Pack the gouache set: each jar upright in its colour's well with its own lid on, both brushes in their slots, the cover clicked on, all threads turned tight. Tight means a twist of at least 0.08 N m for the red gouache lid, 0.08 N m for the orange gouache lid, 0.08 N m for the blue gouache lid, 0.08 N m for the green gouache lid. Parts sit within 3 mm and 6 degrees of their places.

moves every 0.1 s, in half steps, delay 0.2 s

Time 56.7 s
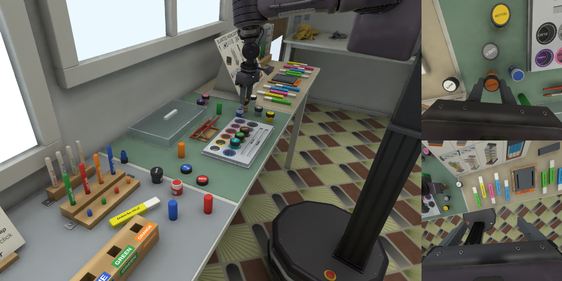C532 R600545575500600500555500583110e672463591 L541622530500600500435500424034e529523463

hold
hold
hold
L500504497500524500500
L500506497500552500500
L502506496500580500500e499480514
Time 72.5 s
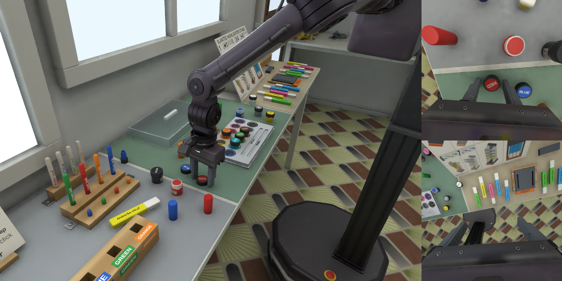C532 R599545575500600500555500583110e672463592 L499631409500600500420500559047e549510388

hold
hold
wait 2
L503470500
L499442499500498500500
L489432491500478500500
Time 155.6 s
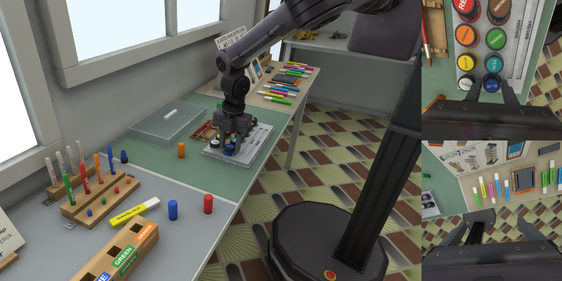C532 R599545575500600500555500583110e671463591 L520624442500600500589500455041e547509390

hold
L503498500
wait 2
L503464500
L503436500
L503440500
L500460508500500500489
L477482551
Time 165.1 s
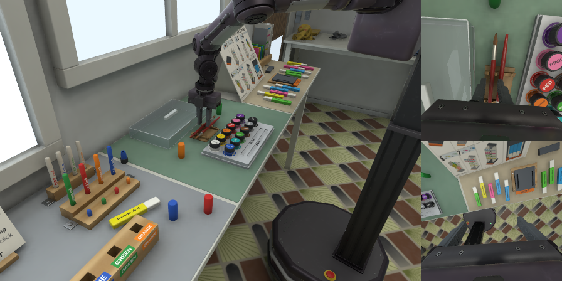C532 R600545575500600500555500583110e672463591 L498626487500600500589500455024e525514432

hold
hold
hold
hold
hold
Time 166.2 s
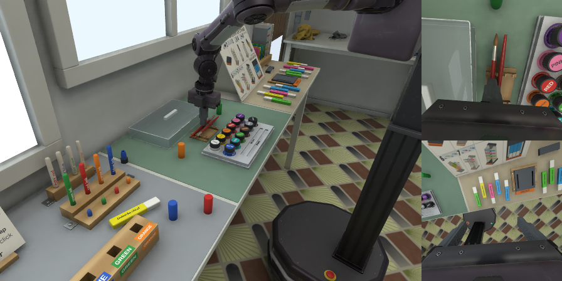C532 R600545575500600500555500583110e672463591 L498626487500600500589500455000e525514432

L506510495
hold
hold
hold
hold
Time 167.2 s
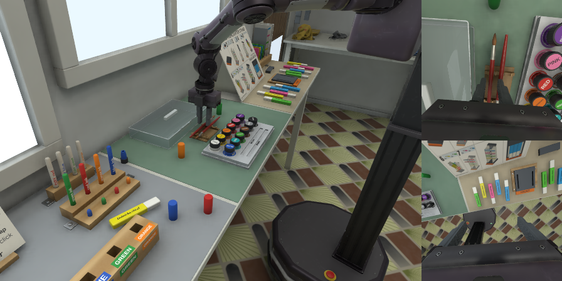C532 R599545575500600500555500583110e672463591 L498624487501600499589499455024e525513432

L503490500
hold
hold
hold
hold
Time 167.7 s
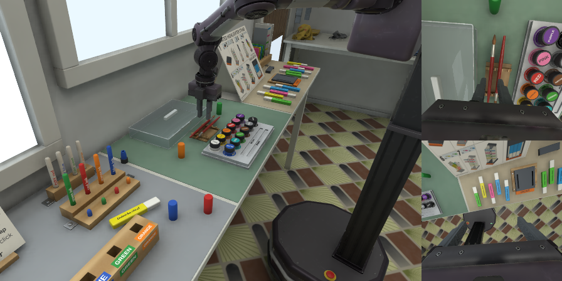C532 R600545575500600500555500583110e672463591 L498619486500600500590500455024e526511429

L501520501501502501500
L501540504
L501542501
L501532501
L503516500
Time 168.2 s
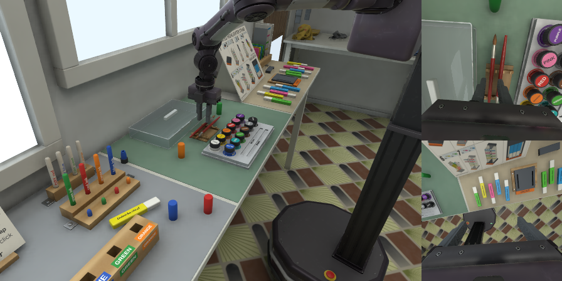C532 R600545575500600500555500583110e672463591 L498623487500600500589500455024e525513431

L504510499500500500476
hold
L503512500
hold
hold
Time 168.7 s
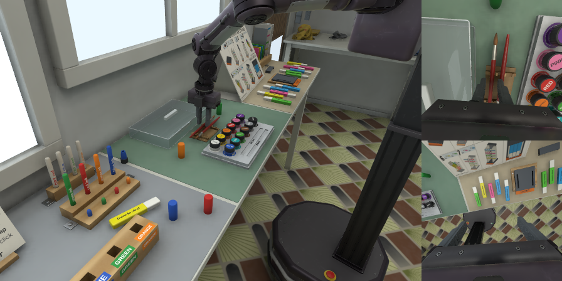C532 R600545575500600500555500583110e671463591 L498626487500600500589500455024e525514433

hold
hold
hold
hold
L503510494500500500524
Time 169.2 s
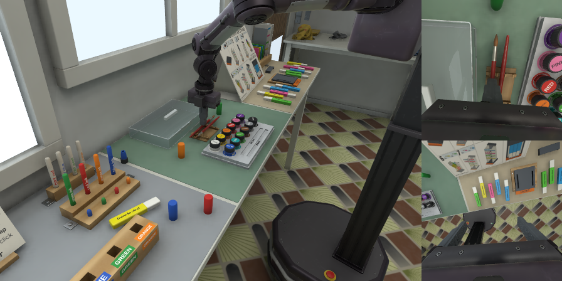C532 R600545575500600500555500583110e672463591 L498626488500600500589500455000e525514433

hold
hold
hold
hold
L507508493
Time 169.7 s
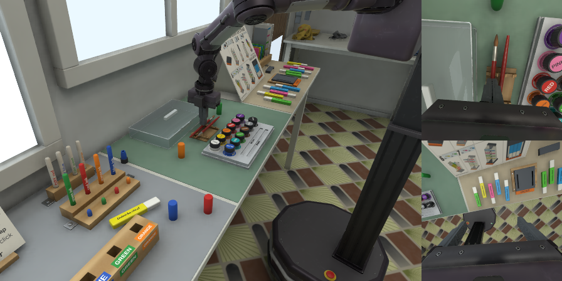C532 R600545575500600500555500583110e672463591 L497626488499600501589501455008e525514432

hold
hold
hold
hold
hold
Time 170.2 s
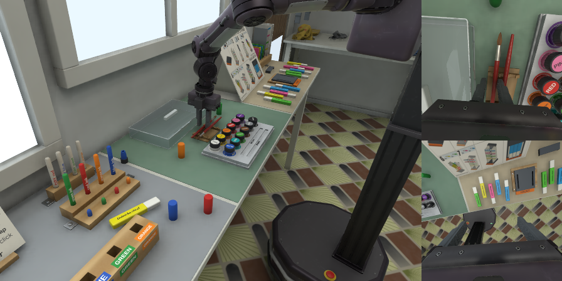C532 R599545575500600500555500583110e672463591 L498628487500600500589500455024e525515432

hold
hold
L503478500
L501456501
L501448501
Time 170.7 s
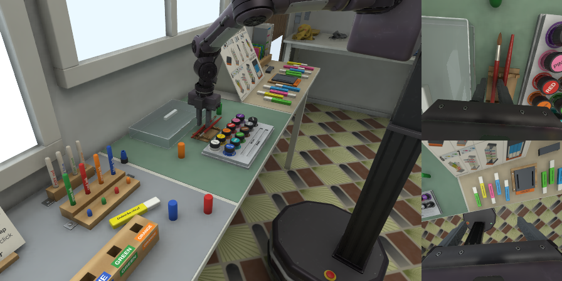C532 R599545575500600500555500583110e672463591 L498628487500600500589500455024e525515432

L503454500
L501472499
L501490499499500499500
hold
hold
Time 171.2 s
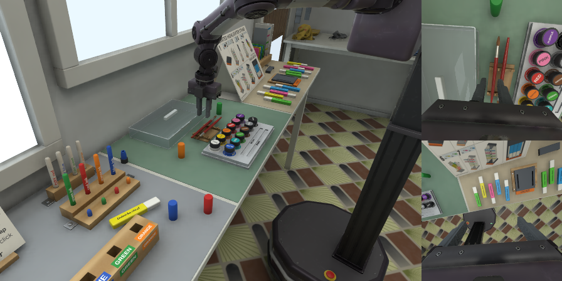C532 R600545575500600500555500583110e672463591 L498617487500600501589501455024e526510428

L509510498
L514522498
L511532498
L506538497
L501536499
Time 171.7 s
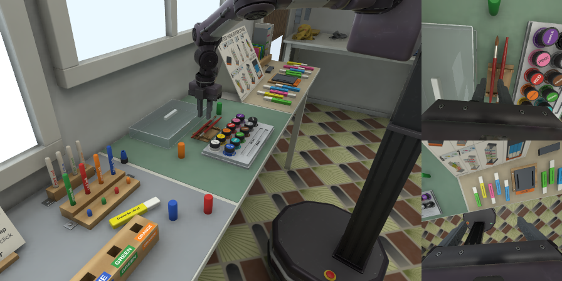C532 R599545575500600500555500583110e672463591 L499619487500600500589500455024e526511429

L503528500
L503514500
L509512498500502500476
hold
hold
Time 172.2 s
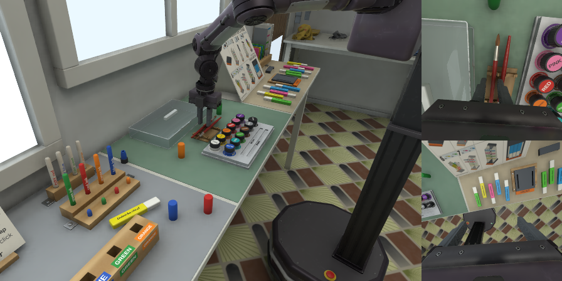C532 R600545575500600500555500583110e672463591 L499626487500600500589500455024e525514432

hold
hold
hold
L503506497
hold
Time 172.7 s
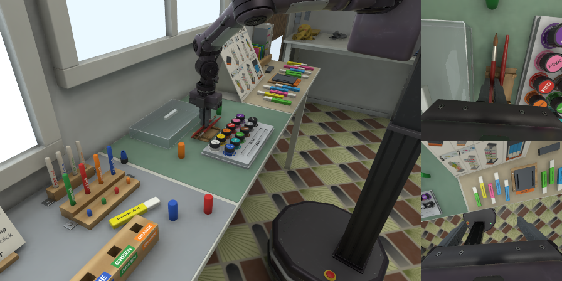C532 R600545575500600500555500583110e672463591 L499627487500600500589500454007e525515432

hold
hold
hold
L503482497
L509454495
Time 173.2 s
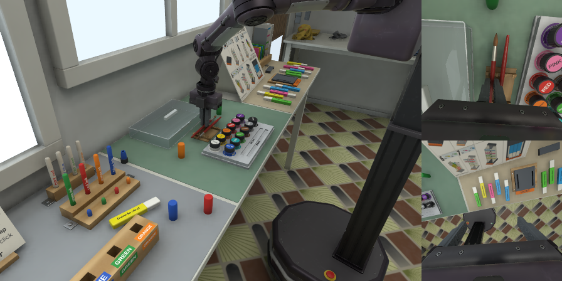C532 R600545575500600500555500583110e672463591 L499627487500600500589500454007e525515432

L533440480
L542444475
L526472484
hold
hold
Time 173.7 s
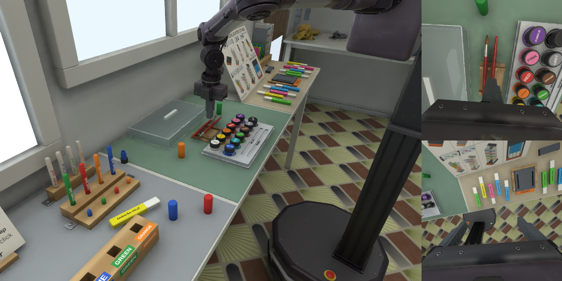C532 R599545575500600500555500583110e672463591 L504616484500600500589500454000e527510423

L499500501505500512512
L499500501512500525519
L499500501520500536500
L497500503525500545500
L499500501522500542500
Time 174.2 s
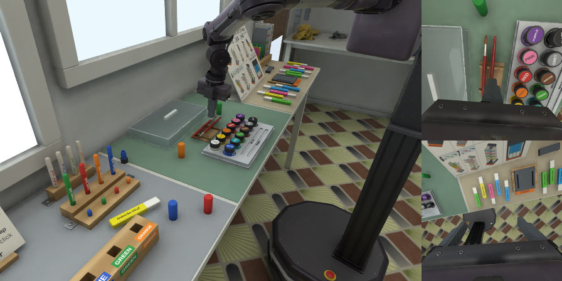C532 R599545575500600500555500583110e672463591 L504616484491600504588510454000e528510418

L499500501517500530500
R501500501 L500500503509500516500
hold
L501498501
hold
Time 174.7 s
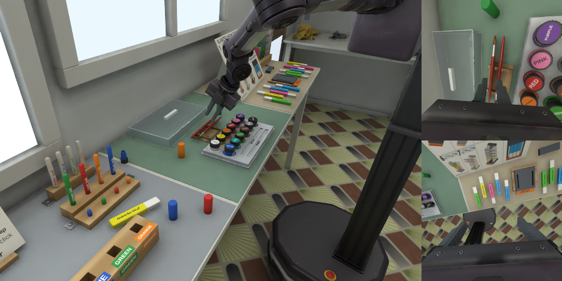C532 R600545575500600500555500583110e672463591 L504616484461590520580544459019e534512406

L501502499
L503526497
L504550496
L503552497
L501540499
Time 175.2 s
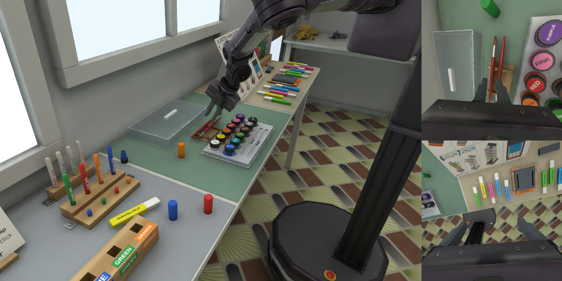C532 R600545575500600500555500583110e672463591 L503619484461590520580544459019e534513407

L503520500
L504504499
hold
L501498499500500500481
hold
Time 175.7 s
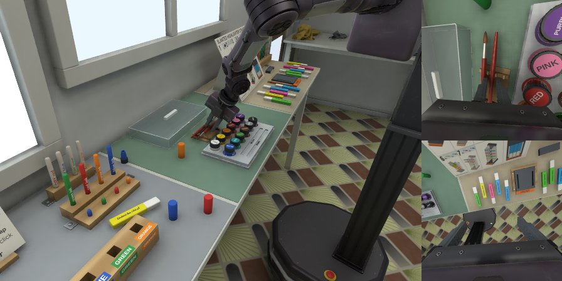C532 R599545575500600500555500583110e672463591 L504628484461590520580544459019e532516410

hold
hold
hold
hold
hold
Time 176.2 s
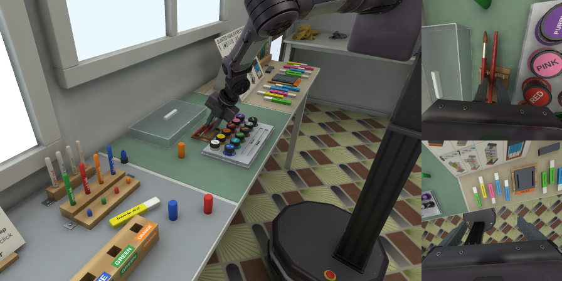C532 R599545575500600500555500583110e672463591 L503628484461590520580544459011e532516410

hold
L503470500
L506444497500494500500
L522438488499470496500
L538444479496444493500
L542460478496426490500
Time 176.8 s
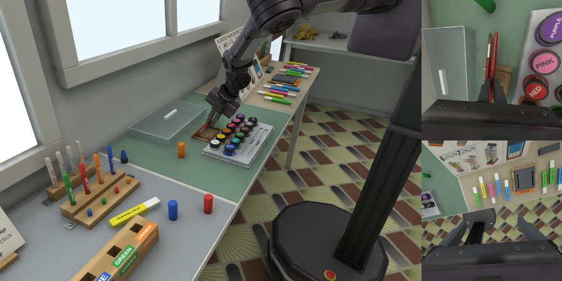C532 R599545575500600500555500583110e672463591 L504622484461590520581544460008e534514407

L541480479498418489500
L541492479499412487500e473508568
L541494476501402486500e478506561
L541494476505398487500e481484550
L542498475508398488500e487470536
